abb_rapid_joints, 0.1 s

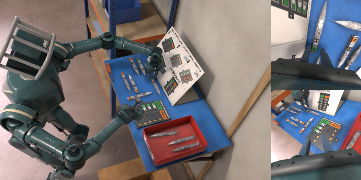R joints 93 23 -97 86 -72 37 -20, 542 73 139, 21 72 -66, 96 -27 1, 38. L joints 85 43 -89 49 89 -86 -53, 589 410 43, -1 0 -100, -87 -50 1, 33. Torso joints 366. Base. Camera 614 -767 1378, -7 61 -79, 98 18 6
T_ROB_R: MoveAbsJ [93.2,23.1,-97.3,85.8,-72.2,36.9,-19.7], vmax, fine, tool0;
T_ROB_R: g_MoveTo 37.6;
T_ROB_L: MoveAbsJ [85.5,42.6,-89.4,49.0,89.3,-86.3,-53.5], vmax, fine, tool0;
T_ROB_L: g_MoveTo 32.6;
Set_torso [365.9];
Set_base [0.0,0.0,0.0];

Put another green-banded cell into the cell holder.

T_ROB_R: MoveAbsJ [92.8,23.0,-96.7,85.4,-71.2,37.6,-20.8], vmax, fine, tool0;
T_ROB_R: g_MoveTo 40.6;
T_ROB_L: MoveAbsJ [83.4,42.1,-89.1,47.5,88.9,-84.4,-54.5], vmax, fine, tool0;
T_ROB_L: g_MoveTo 27.6;
Set_base [0.0,0.3,0.0];
